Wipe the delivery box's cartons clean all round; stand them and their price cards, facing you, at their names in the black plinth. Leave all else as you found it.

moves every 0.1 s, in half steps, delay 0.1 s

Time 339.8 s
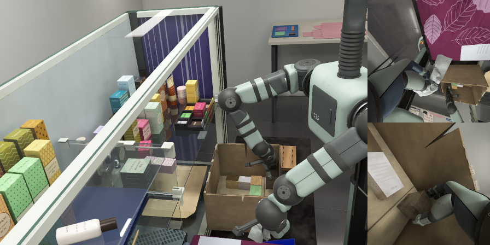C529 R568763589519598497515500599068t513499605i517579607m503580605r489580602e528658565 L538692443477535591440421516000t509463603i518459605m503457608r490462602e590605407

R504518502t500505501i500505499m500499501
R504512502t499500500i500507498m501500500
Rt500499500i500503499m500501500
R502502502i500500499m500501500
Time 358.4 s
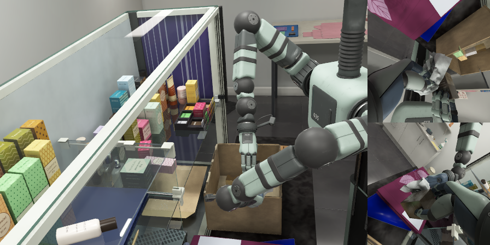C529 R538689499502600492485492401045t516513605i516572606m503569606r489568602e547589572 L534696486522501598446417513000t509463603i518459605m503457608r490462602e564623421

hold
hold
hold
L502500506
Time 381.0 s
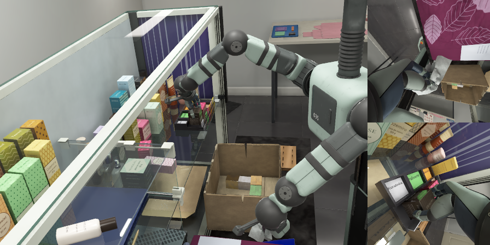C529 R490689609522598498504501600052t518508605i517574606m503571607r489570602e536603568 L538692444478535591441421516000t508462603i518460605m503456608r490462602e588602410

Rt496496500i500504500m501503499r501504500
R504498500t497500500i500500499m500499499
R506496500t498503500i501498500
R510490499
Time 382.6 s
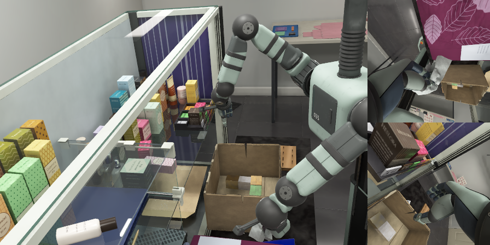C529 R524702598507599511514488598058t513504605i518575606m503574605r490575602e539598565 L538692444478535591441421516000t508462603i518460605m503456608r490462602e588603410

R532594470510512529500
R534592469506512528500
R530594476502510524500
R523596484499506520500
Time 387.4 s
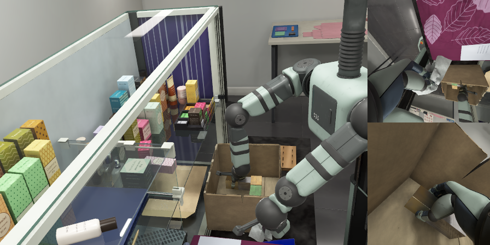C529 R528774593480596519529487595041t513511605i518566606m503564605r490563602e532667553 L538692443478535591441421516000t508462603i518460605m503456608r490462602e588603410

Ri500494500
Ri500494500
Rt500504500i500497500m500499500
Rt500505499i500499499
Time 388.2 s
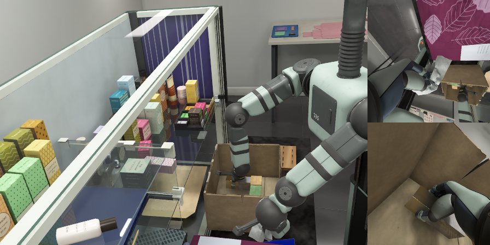C529 R528773593480596519529487595039t512511605i518563605m503564605r490564602e532666553 L538692443478535591441421516000t508462603i518460605m503456608r490462602e588603410

R508472499500502498500
R510466499500502494500
R512464499499500492500
R516464497497500488500
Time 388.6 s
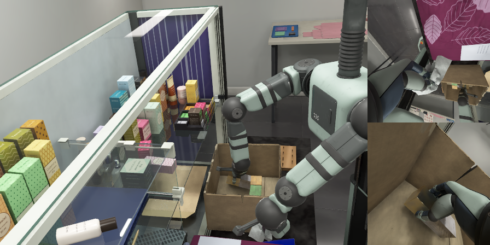C529 R530766592484597519529486595039t512511605i518563605m503564606r490564602e529659553 L538692443478535591441421516000t508462603i518460605m503456608r490462602e588603410

R518464497495500484500
R518464497495500482500
R520466497494500478500
R520468497494500476500
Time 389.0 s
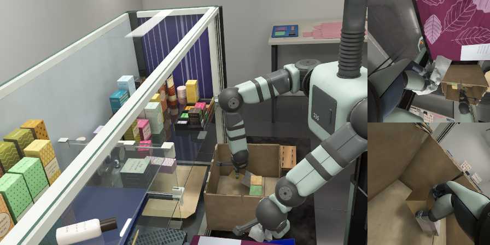C529 R534758591498599515527486595039t512511605i518563605m503564606r490565602e527650555 L538692444478535591441421516000t508462603i518460605m503456608r490462602e588603410

R520472497494500472500
R520476497492500471500
R520478497492502469500
R522478498492502467500
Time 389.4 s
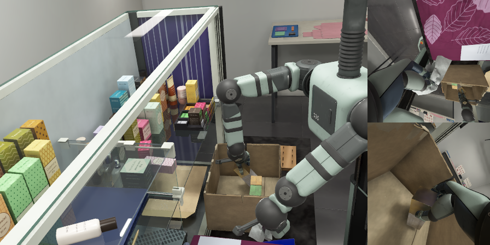C529 R539753590520598509524486596039t512511605i518562605m503564606r490564602e526643558 L538692443478535591441421516000t508462603i518460605m503456608r490462602e588603410

R520480497492500469500
R518484497492500475500
R514488499495500480500
R510492499497500484500
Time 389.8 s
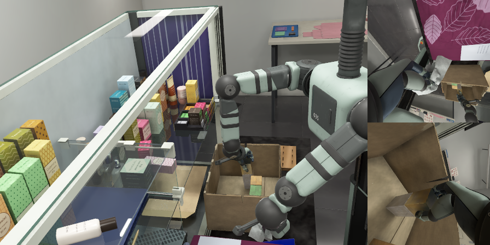C529 R544749589539592504521487597039t512511605i518562605m503564606r490564602e526641559 L538692444478535591441421516000t508462603i518460605m503456608r490462602e588603410

R506494500497500490500
hold
hold
hold
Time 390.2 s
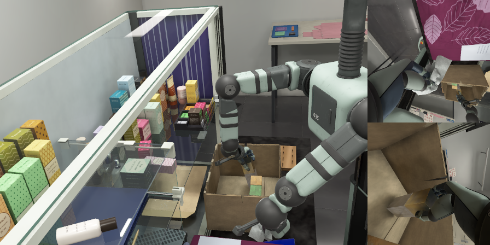C529 R544748588543590503521487597039t512511605i518562605m503564606r490564602e526641559 L538692444478535591441421516000t508462603i518460605m503456608r490462602e588602410

Rt501511499i500494499m500496499r500498500
R502498502t502521496i499488498m500493498r500497499
R502492502t503531491i499482495m500490496r500496499
R502482500m500490497r500496499
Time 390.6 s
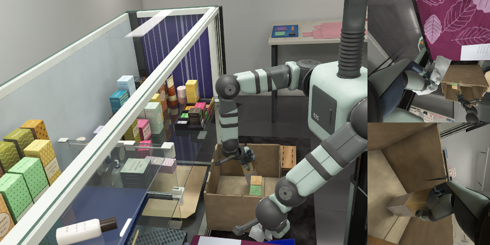C529 R544748589543590503521487597036t513513605i517562605m503563605r490562602e526640559 L538692444478535591441421516000t508462603i518460605m503456608r490462602e588602410

R502464500t502531491i500481495m501489497
R502444502t501530491
R502426502r500497500
R502412500
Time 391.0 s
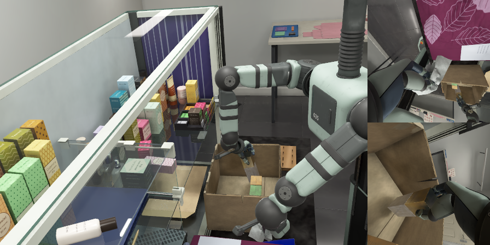C529 R544736589543590503521487597036t514514605i518562605m504563605r489560601e527628561 L538692444478535591441421516000t508462603i518460605m503456608r490462602e588602410

R504404500
R504400502
R502398502
R502402500
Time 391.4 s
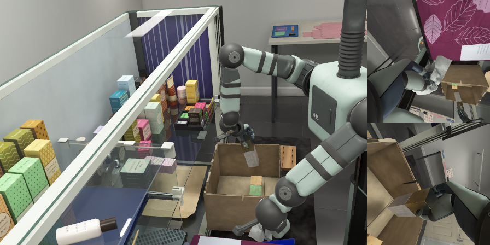C529 R544714588542591503521487597036t513514605i518562605m504563605r489559602e533608562 L538692444478535591441421516000t508462603i518460605m503456608r490462602e588603410

R500408496498498500500
R495422488494496500500
R490448473486492499500
R483476457478486500500
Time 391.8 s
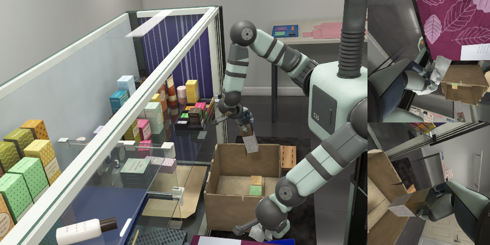C529 R543698585542591500517493598036t513514605i518562605m504563605r489559602e544592563 L538692444478535591441421516000t508462603i518460605m503456608r490462602e588603410

R474504440472480502500
R469524426466476502500
R466532418462474503500 L500498506498498500500
R468530416460474503500 L497498514496498498500
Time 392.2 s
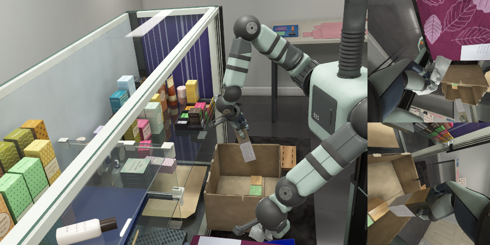C529 R536701569542589485499517599036t513514605i518562605m504563605r489559602e545591564 L538692444477536591440421516000t508462603i518460605m503456608r490462602e588602410

R470522416460474505500 L494496532490496495500
R472516414463476509500 L490494553481494493500
R472510412463478509500 L485492573471492492500
R474504412461478509500 L484490589465490493500
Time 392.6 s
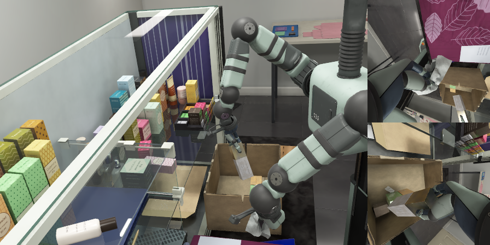C529 R529705548542584467480544588036t513514605i518562605m504563605r489559602e543593565 L535692454476549584436427524000t508462603i518460605m503456608r490462602e584598417

R474498414463480511500 L487486599462488497500
R474492412463480511500 L491480601458488501500
R475482412463482511500t501530491i499480495m500488497r501498500 L499470598459486509500
R476476414463484513500 L505462596459488519500
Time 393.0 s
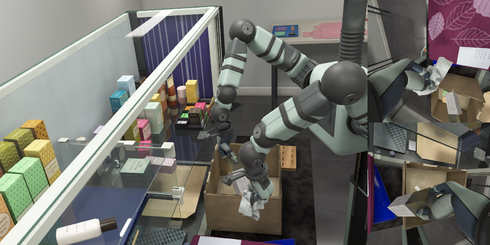C529 R522704527542576451463564567036t513514605i518562606m504563605r489559602e542594567 L533689475467571562434436539000t508462603i518460605m503456608r490462602e579587435

R478474417465484513500 L506460588464490525500
R481474425469486512500 L504466578468490528500
R484480443475490510500 L495484563478492526500
R489486459482494507500 L485504547485496519500
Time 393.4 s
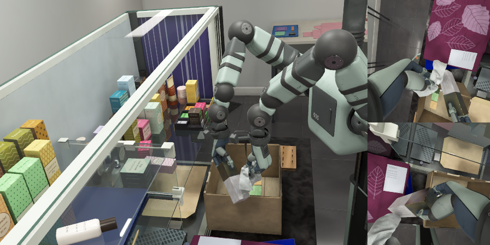C529 R518698511542567439451574547036t513514605i518561606m504563605r490558602e540596569 L533683492449575541444434551000t508462603i518460605m503456608r490462602e581579457

R492492475490496505500 L476522532493498511500
R497496490 L475532520
R502498496498500500500 L483528511
L490518507
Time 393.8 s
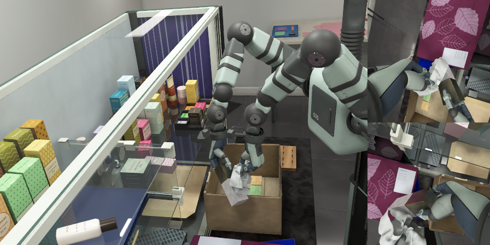C529 R516697507542565436449575542036t513514605i518561606m504563605r490558602e540597569 L527688497445574538446434552000t508462603i518460605m503456608r490462602e575583465

L498506502500500502500
L502500500
hold
hold
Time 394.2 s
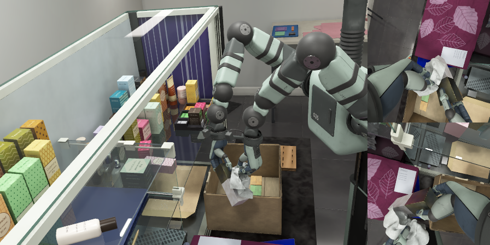C529 R517697508542565436449575542036t513514605i518561606m504563605r490558602e540597569 L527689498445574538447433552000t508462603i518460605m503456608r490462602e574584466

hold
hold
hold
R504498498
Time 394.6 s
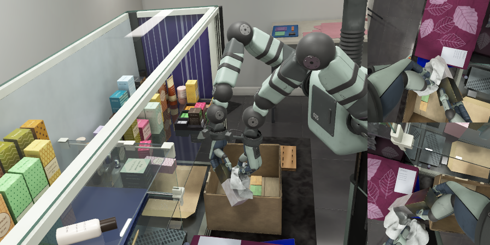C529 R516697507542565436449575542036t513514605i518561606m504563605r490558602e540597569 L526690498445574538447433552000t508462603i518460605m503456608r490462602e574584466

hold
hold
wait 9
Rt503530490i498480494m499488496 L502500498
L500502500
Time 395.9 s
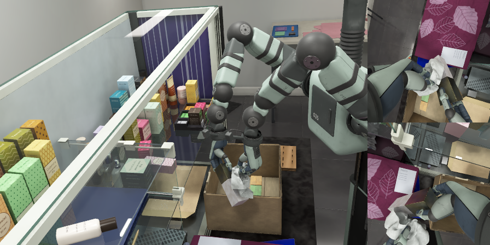C529 R516697507542565436449575542036t513514605i518561606m504563605r490558602e540597569 L526689498445574538447433552000t508462603i518460605m503456608r490462602e574584466

L498504500
L498506502
L498508502502498500500
L498508502
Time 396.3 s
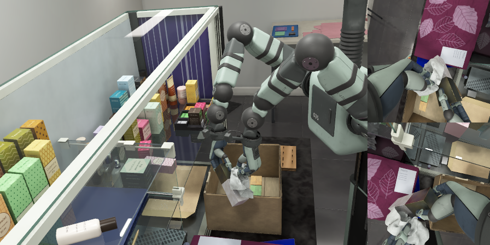C529 R516697507542565436449575542035t514514604i517562606m503562605r490557602e540597569 L526691498445574538447433552000t508462603i518460605m503456608r490462602e573585466

L496506502
Rt502532490i500479494m501488497r500497499 L496508502
L496508500502500498500
L496508500
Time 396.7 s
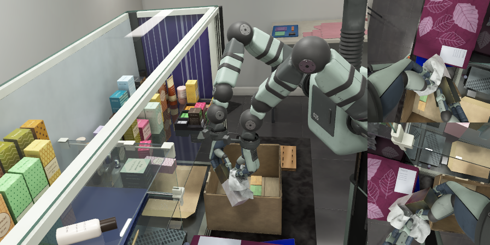C529 R516697507542565436449575542035t514514604i517562606m503562605r489557601e540597569 L524693499445574539446433551000t508462603i518460605m503456608r490462602e571587466

L498506502
L498506502502498500500
L496508502
L504498500500500500500
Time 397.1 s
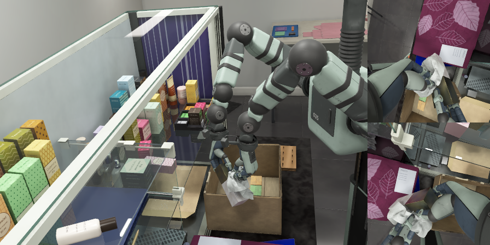C529 R516697508541565436449575543035t514514604i517562606m503562605r489556601e540597569 L523695499445574539445433550000t508462603i518460605m503456608r490462602e569588466

hold
hold
hold
hold
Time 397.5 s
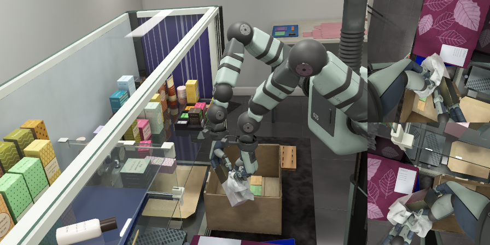C529 R516697507542565436449575542035t514514604i517562606m503562605r489556601e540597569 L524694499446574539445433550000t508462603i518460605m503456608r490462602e570588466

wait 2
L502498500
hold
L502500498
L509512481500500502500
L513526465502500502500
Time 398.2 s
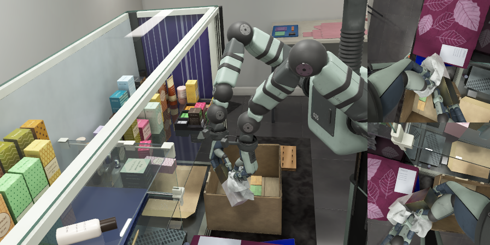C529 R516697507542565436449575542035t514514604i517562606m503562605r489556601e540597569 L524695498445574539445433550000t508462603i518460605m503456608r490462602e570588465

L517534457
L517534455
L517534455
L515532461502500500500
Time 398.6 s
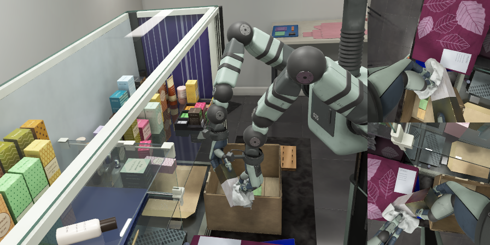C529 R516697507541565436449574543035t514514604i517562606m503562605r489556601e540597569 L527703488445573540445432549000t508462603i518460605m503456608r490462602e567591459

L503508490
L490480523
L481464541
L481462545
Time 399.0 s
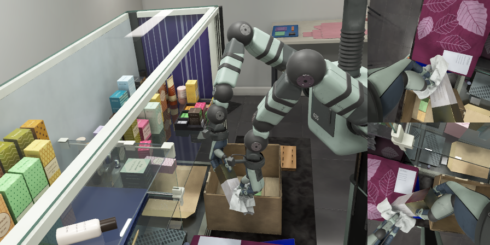C529 R516697507541565436449574543035t514514604i517562606m503562605r489556601e540597569 L525701490445573541445432549000t508462603i518460605m503456608r490462602e568590460

L481464543
L481468538
L495492508
L508518475
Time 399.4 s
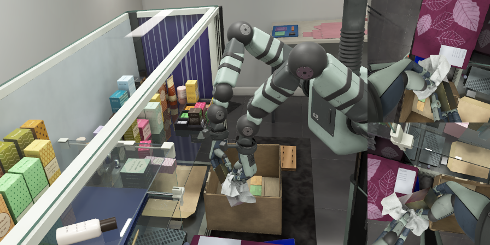C529 R516697508541565436449575543035t514514604i517562606m503562605r489556601e540597569 L522695497445573541445432549000t508462603i518460605m503456608r490462602e569589463

L517532457
L519536453
L519536453
L517530459
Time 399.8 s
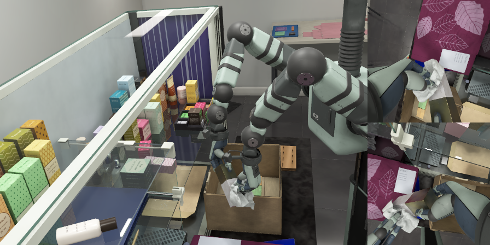C529 R516697507541565436449574543035t515514604i517562606m503562605r489556601e540597569 L525702487445573541445432548000t508462603i518460605m503456608r490462602e567591458

L505506490
L490480523
L483466539
L481464543
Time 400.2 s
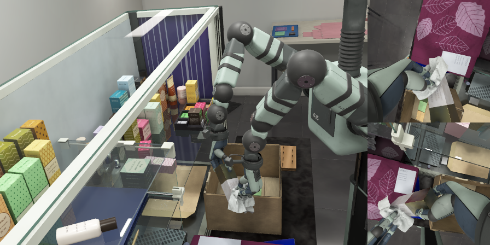C529 R516697507541565436449574543035t515514604i517562606m503562605r489556601e540596569 L524700489445573541445432549000t508462603i518460605m503456608r490462602e568590459

L481464543
L481464539
L495468518
R504498498498498500500 L514470497502500500500
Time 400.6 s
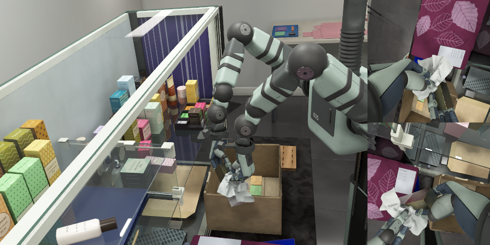C529 R516697507542565436449575542035t515514604i517562606m503562605r489556601e540597569 L520693497445573541445432549000t508462603i518460605m503456608r490462602e570588463

R510496495495476510500 L521476482511504489500
R517494491492452523500 L520484476522508476500
R519492487490442529500 L520490472530510472500
R519492487488440529500 L522490472534512473500
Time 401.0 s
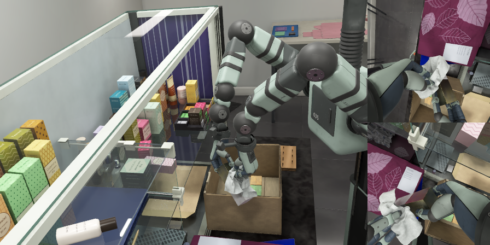C529 R519696506550568446429568520035t515514604i517562606m503562605r489556601e541595569 L525688493458573554438434542000t508462603i518460605m503456608r490462602e572588450

R519492487488440529500 L515488489534514477500
R521490488488440529500 L503488510537516481500
R523490490490440527500 L495488514537518485500
R522492492490442527500 L493486509535518489500
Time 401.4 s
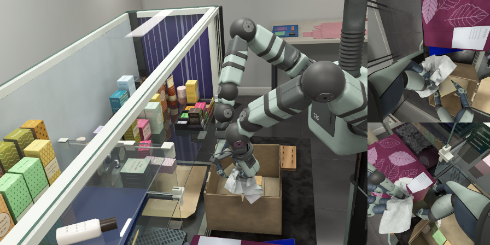C529 R524695503555576465417551478035t515514604i517562606m503562605r489556601e543593568 L526685493477560576432434532000t508462603i518460605m503455608r490462602e570595437

R514494493491464517500 L494490502524512494500
R506496498496488506500
hold
L504498504
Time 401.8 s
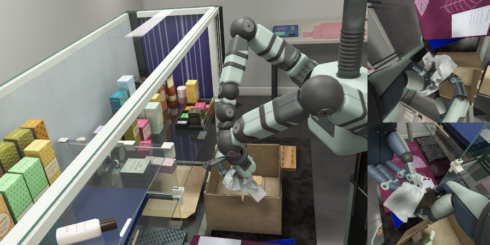C529 R525695503554579472418543462035t515514604i517562606m503562605r489556601e543593569 L525684494483552583432433528000t508462603i518460605m503455608r490462602e569598434

hold
hold
hold
L502500502
L502500504
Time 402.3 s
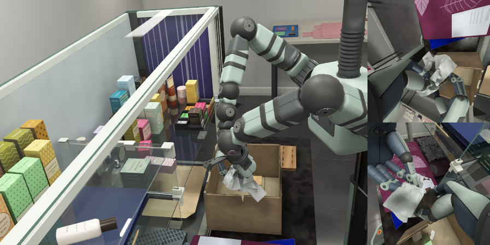C529 R525695503554579472418543462035t515514604i517562606m503562605r489556601e543593569 L525684494483553583432433528000t508462603i518460605m503455608r490462602e569598434

hold
hold
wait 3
L502500502
L502502506
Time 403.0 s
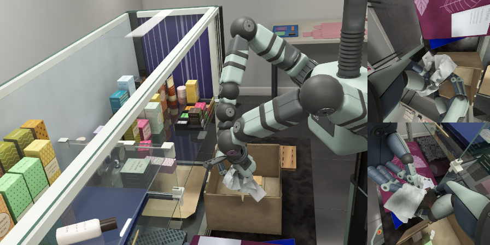C529 R525695503554579472418543462035t515514604i517562606m503562605r489556601e543593569 L525684494483553583432433528000t508462603i518460605m503455608r490462602e569598434

L503504508
L501506508
L501506508
L501504508
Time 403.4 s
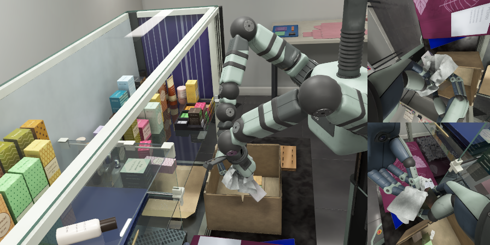C529 R525695503554579472418543462035t515514604i517562606m503562605r489556601e543593569 L525685496483553583432433528000t508462603i518460605m503455608r490462602e568599435

L503504508
L503506510500502500500
L503506510
R502498500 L502496498500500500500
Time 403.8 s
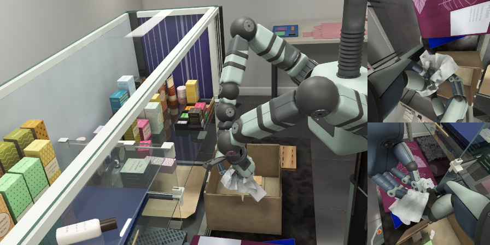C529 R525695503554579472418543463035t513514604i517562606m503563606r489556601e543593569 L525687497483553583432433529000t508462603i518460605m503456608r490462602e567600436

hold
Rt504533490m501487497r501497500
hold
hold
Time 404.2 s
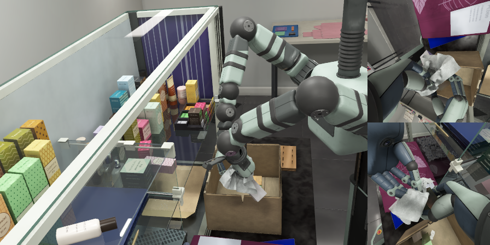C529 R525695503554579472418543462035t514514605i517562606m503562606r489556602e543593569 L525686497483553583432433529000t508462603i518460605m503456608r490462602e567599436

hold
hold
L516514493
Ri500479494m500488496r500497499 L527530486
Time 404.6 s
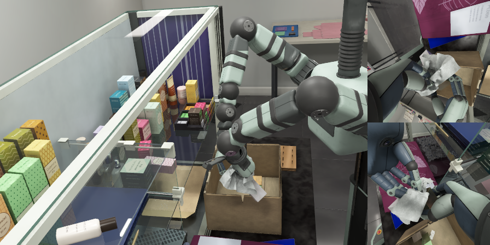C529 R525695503554579472418543462035t514514605i517561606m503562606r489555602e543593569 L526687496483553583432433529000t508462603i518460605m503456608r490462602e567599435

L531536484
L531534486
L531536486
L531536486498500500500
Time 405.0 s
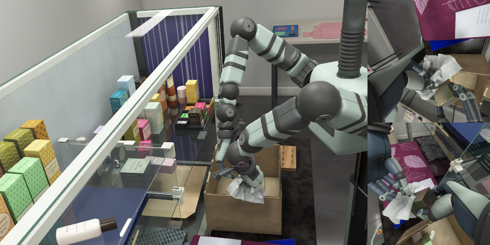C529 R525695503554579472418543462035t514513605i517561606m503562605r489553601e543593569 L532695492483552583432433528000t508462603i518460605m503456608r490462602e567602432

L531536486
L525530488
L504504500
L483478511
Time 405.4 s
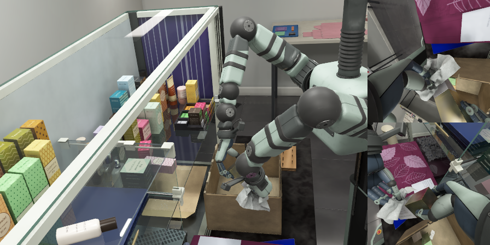C529 R525695503554579472418543462035t514513605i517561606m503562605r489553601e543593569 L536701490483553583432433529000t508462603i518460605m503456608r490462602e567603431

L471466518
L469466518
L469466518
L471466518
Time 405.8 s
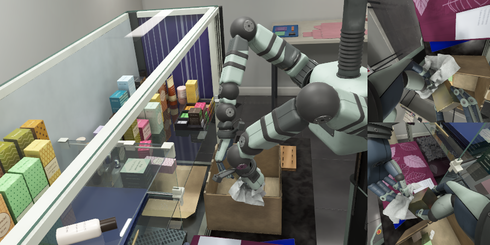C529 R525695503554579472418543462035t513513605i517561606m503562605r489553601e543593569 L530694494483553583432433529000t508462603i518460605m503455608r490462602e567601434

Rt505534489 L471464518500500500500
L475470516
L496496504
L519524491
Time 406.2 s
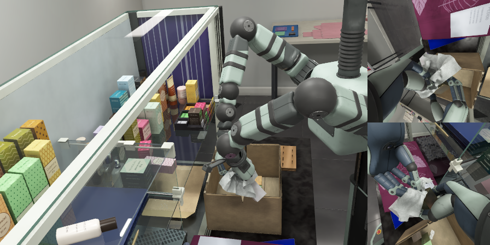C529 R525695503554579472418543462035t514514605i517561606m503562606r489553601e543593569 L525689496483554583432433530000t508462603i518460605m503456608r490462602e566600436

L531536484
L533536484
L533536484
R502496500 L531536484
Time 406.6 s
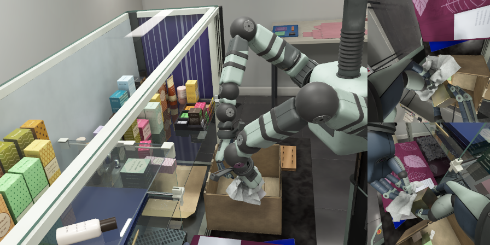C529 R525695503554579472418543462035t515513605i517561606m503562605r489552601e543593569 L531696492483553583432433529000t508462603i518460605m503456608r490462602e566602433

L531536484
L527530486
L506506498
L483478511
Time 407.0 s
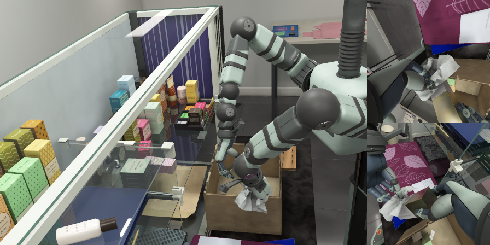C529 R525695503554579472418543462035t516514605i517561606m503562605r489552601e543593569 L535702489483553583432433529000t508462603i518460605m503456608r490462602e566604431

L471466518
L469466518
L469466518
L471466518
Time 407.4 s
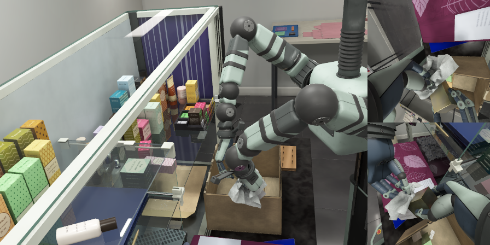C529 R525695503554579472418543462035t515514605i517561606m503562605r489552601e543593569 L528694493483554583432433529000t508462603i518460605m503455608r490462602e566602434

L471464518
L473466516
L486472499
R506496498498496504500 L505480480504500500500
